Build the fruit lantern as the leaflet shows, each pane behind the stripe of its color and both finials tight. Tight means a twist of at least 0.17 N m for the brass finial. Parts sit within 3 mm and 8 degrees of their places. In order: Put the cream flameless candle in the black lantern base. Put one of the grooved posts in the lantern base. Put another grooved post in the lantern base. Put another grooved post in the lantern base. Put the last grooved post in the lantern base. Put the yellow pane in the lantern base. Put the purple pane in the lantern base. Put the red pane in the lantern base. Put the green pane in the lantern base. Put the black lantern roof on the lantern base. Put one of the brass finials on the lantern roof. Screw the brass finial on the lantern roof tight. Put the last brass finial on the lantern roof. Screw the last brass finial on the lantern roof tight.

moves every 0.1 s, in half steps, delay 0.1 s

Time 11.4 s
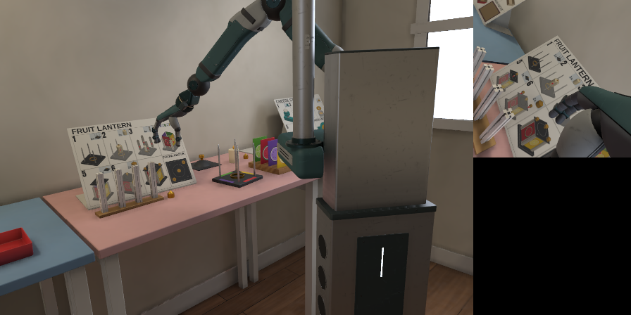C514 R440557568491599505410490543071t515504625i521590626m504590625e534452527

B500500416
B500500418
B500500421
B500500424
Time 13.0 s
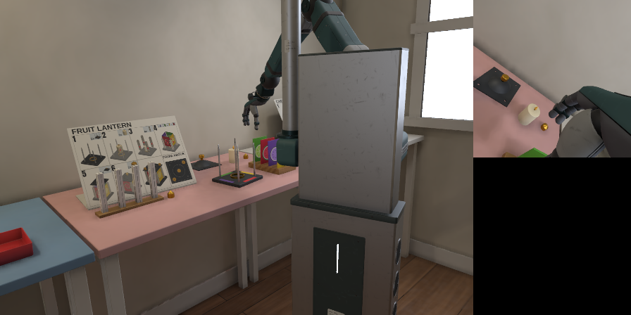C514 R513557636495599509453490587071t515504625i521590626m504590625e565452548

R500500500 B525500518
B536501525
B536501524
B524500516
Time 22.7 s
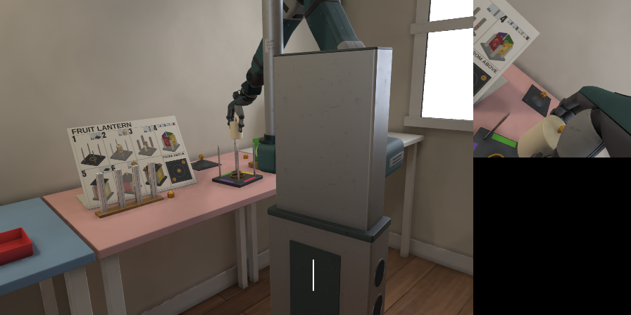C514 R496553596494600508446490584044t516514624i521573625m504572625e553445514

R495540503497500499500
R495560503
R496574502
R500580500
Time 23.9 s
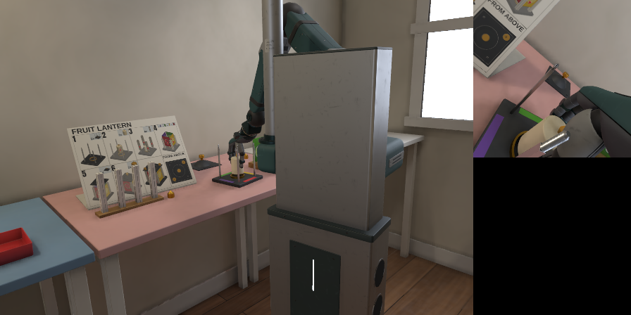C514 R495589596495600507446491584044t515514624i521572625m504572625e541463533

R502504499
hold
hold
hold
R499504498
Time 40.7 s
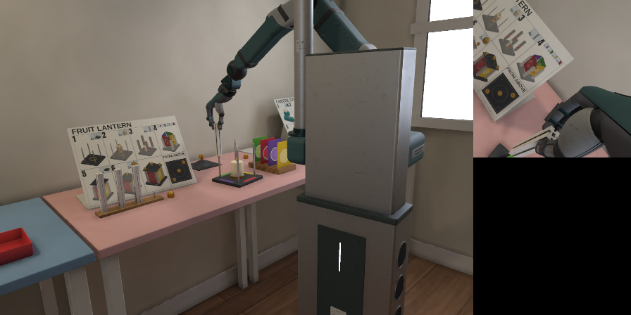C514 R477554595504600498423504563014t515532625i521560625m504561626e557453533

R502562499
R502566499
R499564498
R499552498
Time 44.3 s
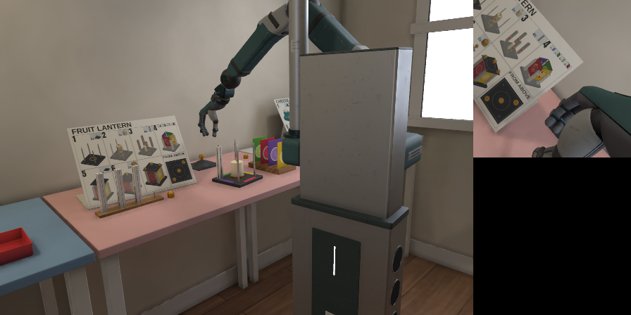C514 R469557593501600500424501564034t515522625i521571625m504571626e550456530

B450501489
B443501488
B438501488
B434501488
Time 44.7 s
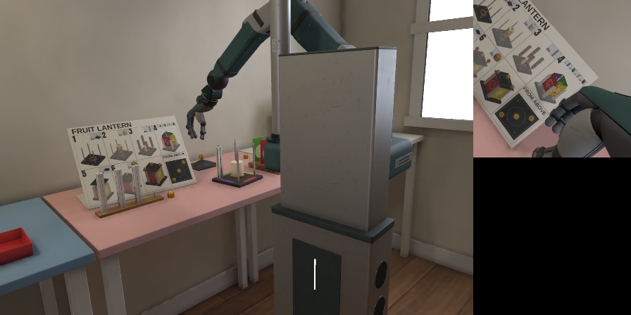C514 R455557578501600500426501567034t515522625i521571625m504571626e533456512

B431501487
B429501487
B429501487
B430501487
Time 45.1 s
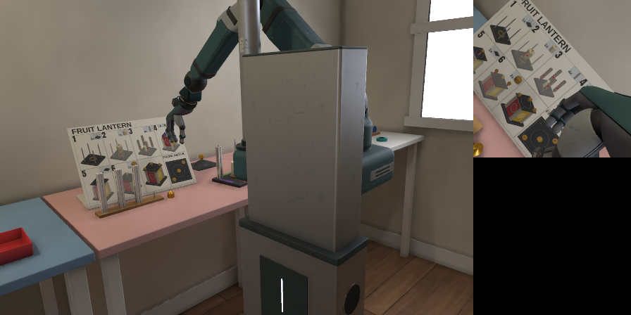C514 R440557564501600500428501570034t515522625i521571625m504571626e518456497

B433501487
B436501487
B440501489
B446500490
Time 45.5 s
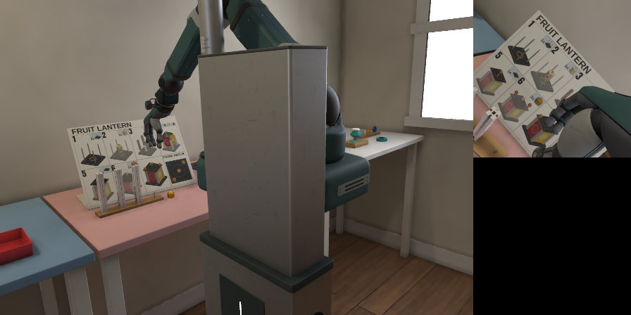C514 R422557547501600500432501573034t515522625i521571625m504571626e495456475

B453500492
B460500492
B468500493
B477500495
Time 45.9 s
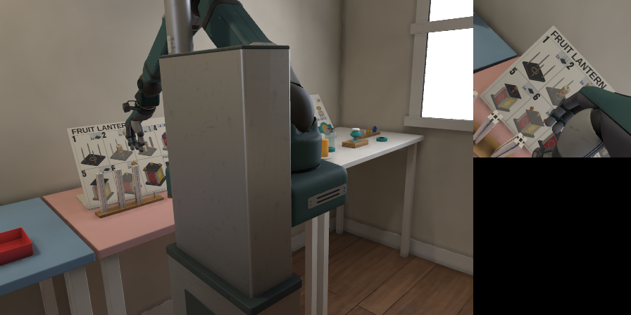C514 R411557538501600500433501574034t515522625i521571625m504571626e482456464

B487500497
hold
hold
hold
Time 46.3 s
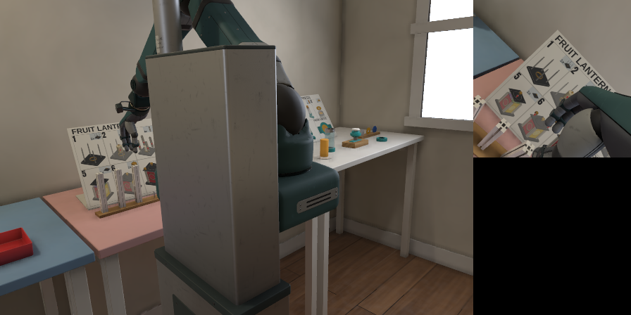C514 R410557537501600500434501575034t515522625i521571625m504571626e480456462

hold
R499532498
R500564500
R500580500501500502500
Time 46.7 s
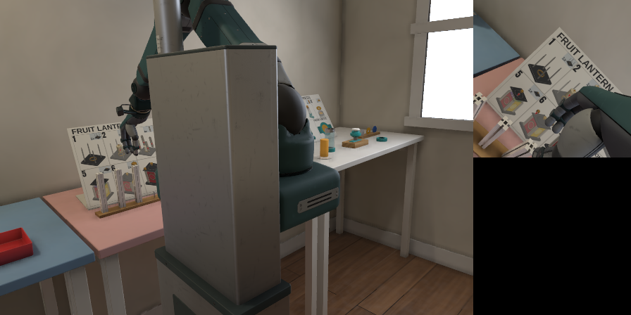C514 R410563537501600500434501575034t515522625i521571625m504571626e478459464

R500574500
R501550497
R502524499
R502510499
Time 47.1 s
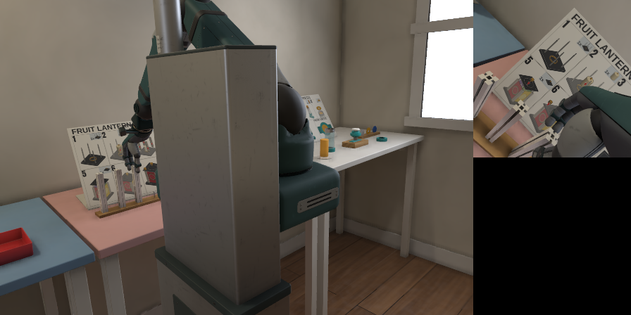C514 R409575537500600500434500575034t515522625i521571625m504571626e475464468

R502504499
R500502500
hold
hold
hold
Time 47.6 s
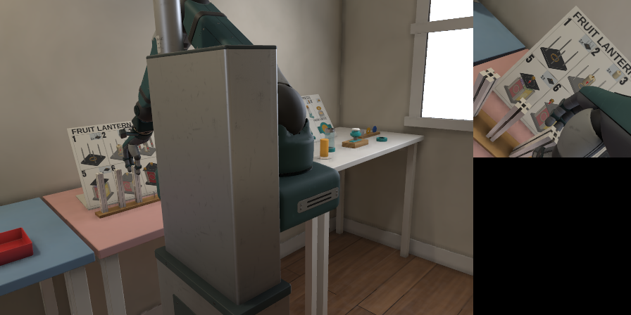C514 R410575537500600500434500575034t515522625i521571625m504571626e475464468

Rt500506500i500495500m500494500
hold
Rt500506500i500494500m500494500
Rt500505500i500494500m500494500
Rt500505500i500494500m500494500
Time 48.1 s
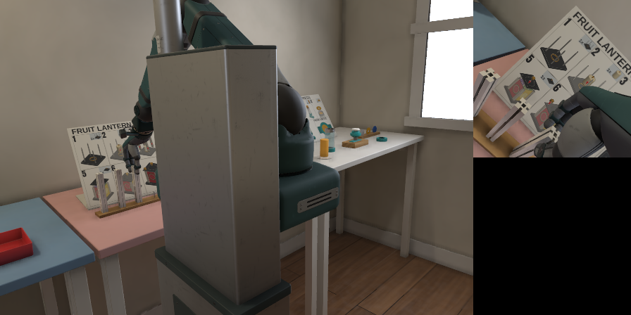C514 R410575537500600500434500575022t515528625i521566626m504565626e475464468

Rt500505500i500494500m500494500
Rt500503500i500494500
Rt500503499i500498499m501498499
Rt500507498i500497499
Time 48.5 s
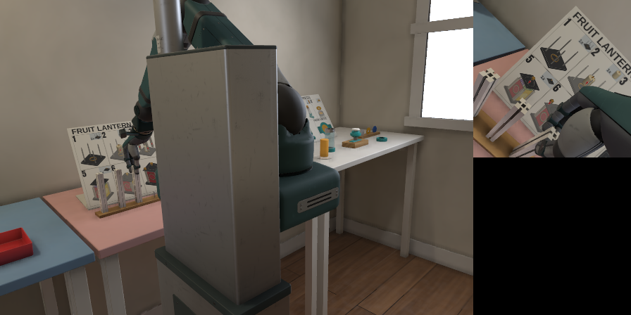C514 R410575537500600500434500575015t515530625i521560626m504560626e475464468

hold
Rt500508498i500496499m500497499
Rm500496499
hold
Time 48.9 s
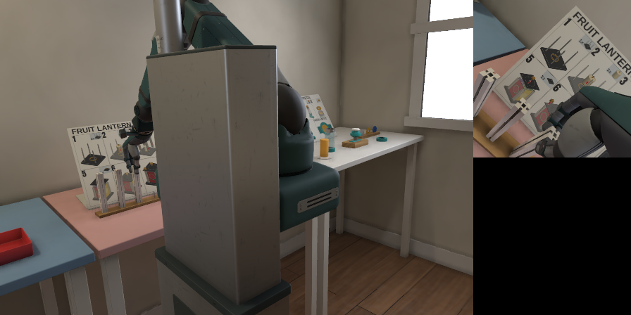C514 R410575537500600500434500575014t515531625i521561626m504561626e475464468

hold
R501498502
R501496502
R500492500
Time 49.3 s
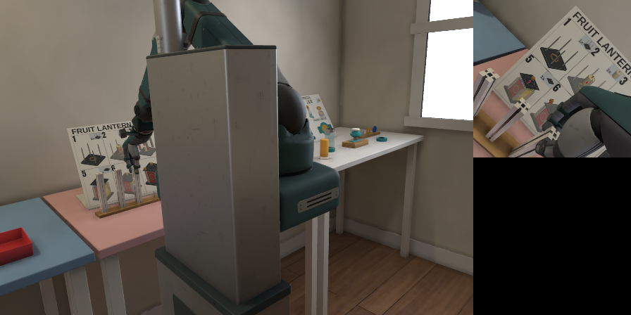C514 R410575537500600500434500575014t515531625i521561626m504560626e475464468

R500484500
R500462500
R500438500
R502418499
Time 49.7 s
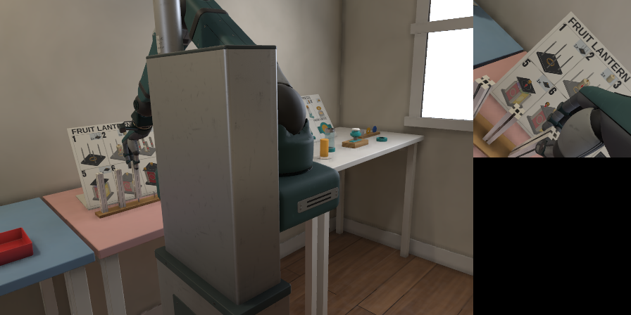C514 R409570537500600500434500575014t515531625i521561626m504560626e476462467

R501408497
R500406500
R500406500
R501404502
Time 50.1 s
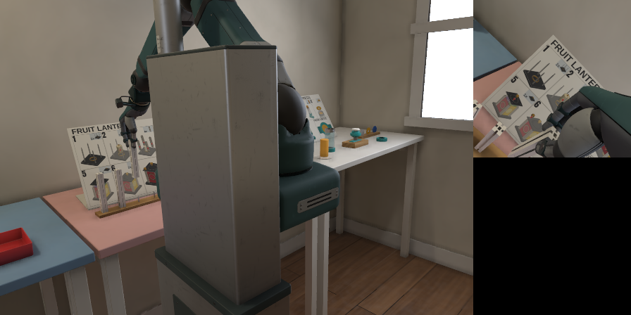C514 R410548537500600500434500575014t515531625i521561626m504560626e482453459

R504408500500502500500
R515436499
R524468499500504500500
R520490499
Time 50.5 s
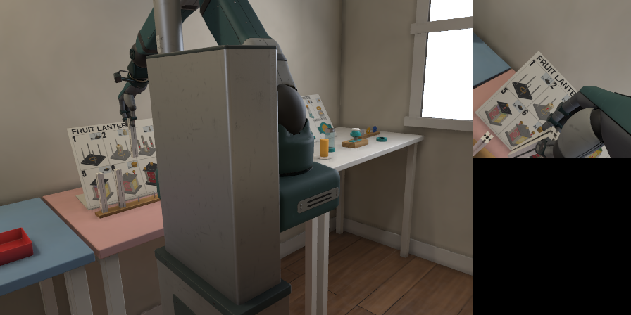C514 R412534537500600501435499576014t515531625i521561626m504560626e486449456

hold
R499498498499500498500
Rt501507498
R500500500
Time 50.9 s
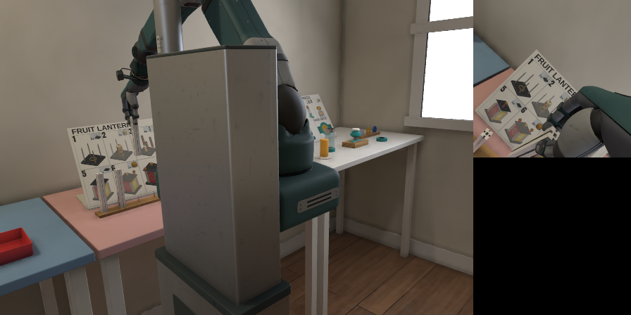C514 R413534536500600500435500576014t515531625i521561626m504560626e488448455

hold
B504500500
B511500502
B519500503
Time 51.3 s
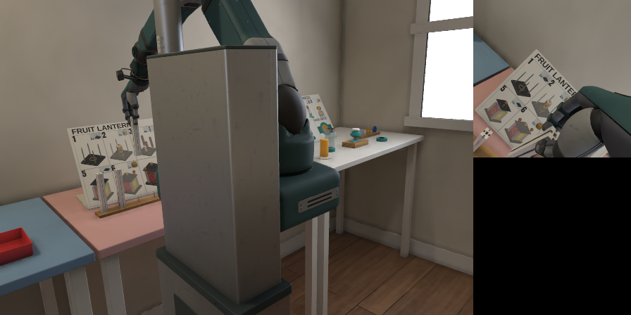C514 R414534537500600500435500576014t516531625i521561626m504560626e488448455

B527500505
B535500506
B542500508
B548500509
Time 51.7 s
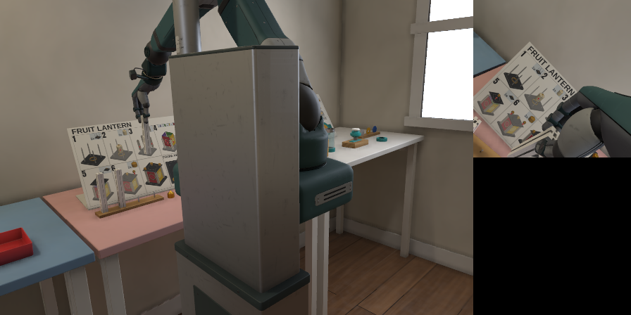C514 R422534544500600500434500575014t516531625i521561626m504560626e496448462

B554501510
B559501510
B564501509
B567501510
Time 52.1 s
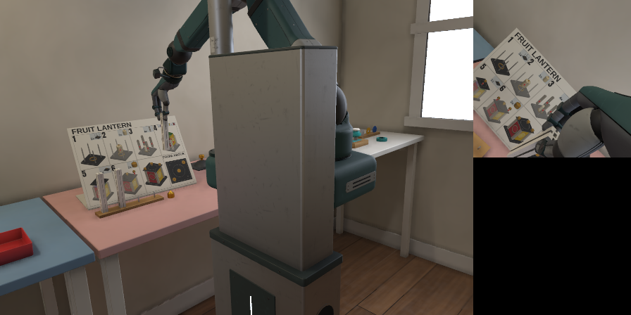C514 R436534556500600500432500573014t516531625i521561626m504560626e512448476

B570501511
B572501511
B573501511
B572501511
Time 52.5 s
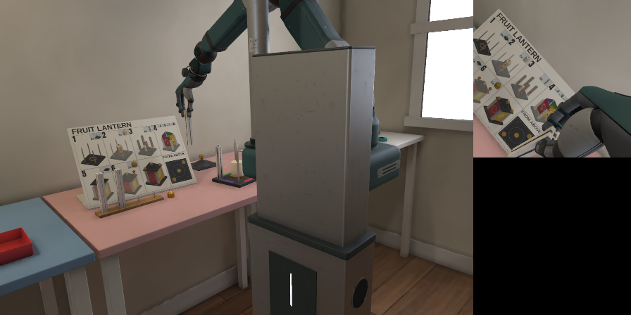C514 R455534573500600500429500571014t516531625i521561626m504560626e532448495

B571501511
B569501511
B566501510
B562500509
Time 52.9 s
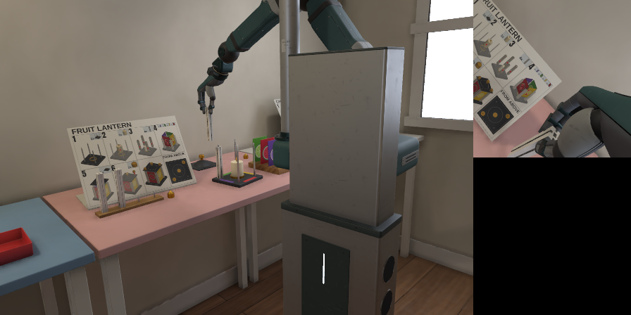C514 R474534593500600500427500568014t516531625i521561626m504560626e557448520

B558500509
B553500510
B547500509
B540500507
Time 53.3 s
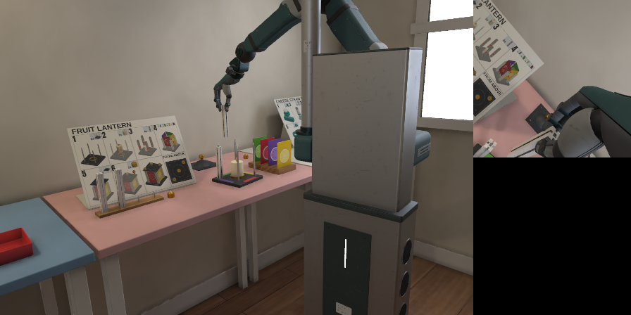C514 R487534607500600500425500566014t516531625i521561626m504560626e572448536

B533500506
B525500504
B517500503
B509500502
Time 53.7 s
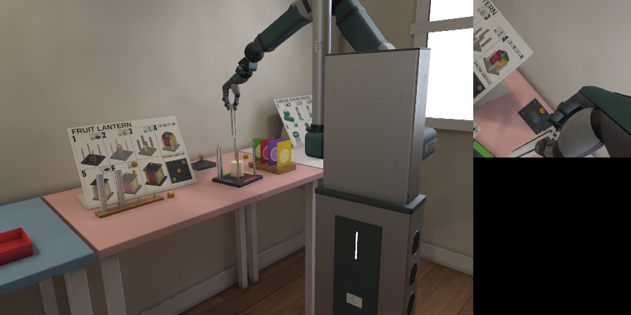C514 R493534613500600500424500565014t516531625i521561626m504560626e578448543

hold
hold
hold
hold
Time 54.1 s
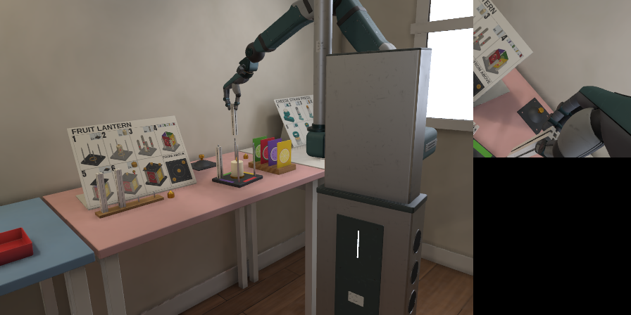C514 R494534614500600500424500565014t516531625i521561626m504560626e580448545

R502504499503498501500
R498506496504496500500
R498508496504496500500
R502510499
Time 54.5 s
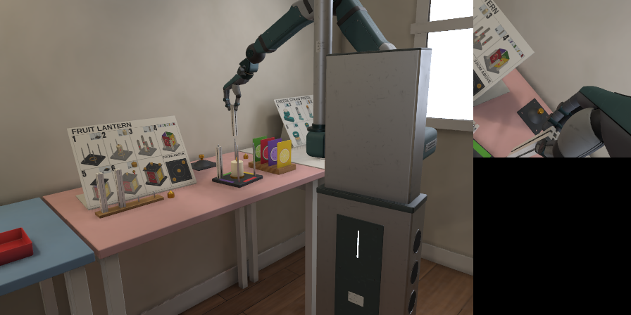C514 R493535614500600502423499563014t516531625i521561626m504560626e580448544

R502508499
R500504500
hold
hold
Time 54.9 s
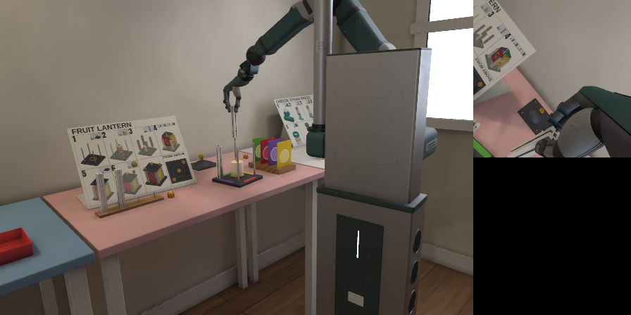C514 R494536614500600502423498563014t516531625i521561626m504560626e580448545

hold
R499500498
hold
R500502500
R500506500
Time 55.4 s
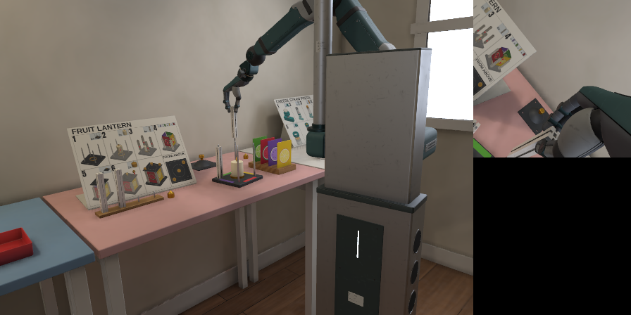C514 R493536613500600502423498563014t516531625i521561626m504560626e579448545

R500508500
R502508499
R502510499
R500510500
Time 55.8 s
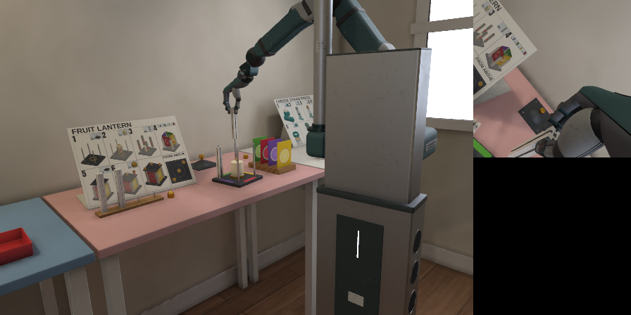C514 R493538614500600502423498563014t516531625i521561626m504560626e579449545

R500506500
hold
hold
hold
hold
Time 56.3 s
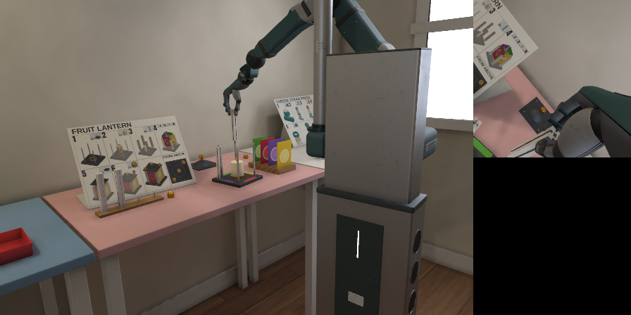C514 R493539614500600502423498563014t516531625i521561626m504560626e579449545

R500508500
R502518499
R502532499
R500542500
R498554501
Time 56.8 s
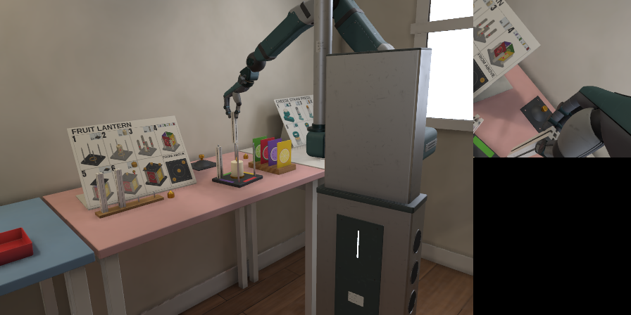C514 R494543613500600502423498563014t516531625i521561626m504560626e578450546

R497562499
R499566498
R500568500
R502570499
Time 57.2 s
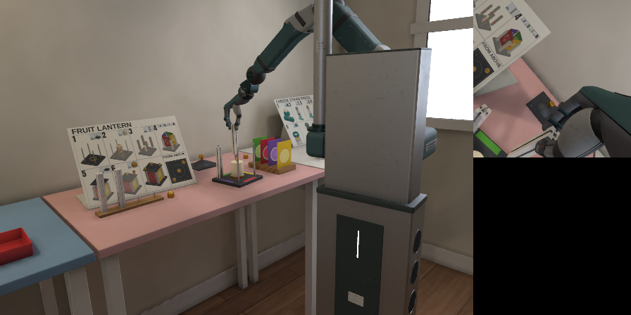C514 R493556613500600502423499563014t516531625i521561626m504560626e573454550

R502568499
R499556498
R499540498
R500526500
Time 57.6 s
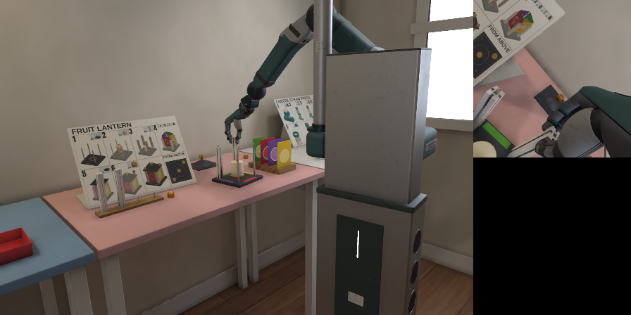C514 R493570613500600502423499563014t516531625i521560626m504560626e569460554

R500516500
R500508500
R500504500
hold
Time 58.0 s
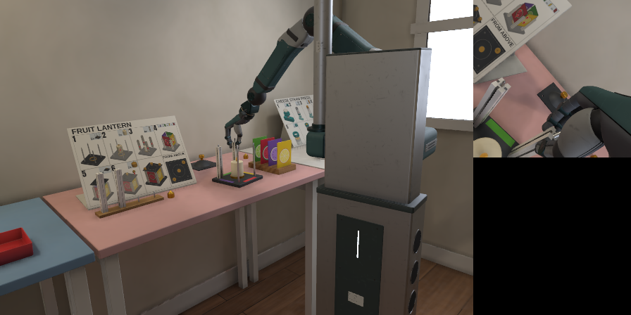C514 R493574613500600502423498563014t516531625i521560626m504560626e567462555

R500502500
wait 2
Rt500505499m500498499
Rt500502500i500499500m500499500
Rt500499500i500501500m500501500
Rt500497500i500503500m500503500
Rt500495500i500505500m500506500
Rt500490500i500511500m500512500
Rt500494500i500509500m500509500
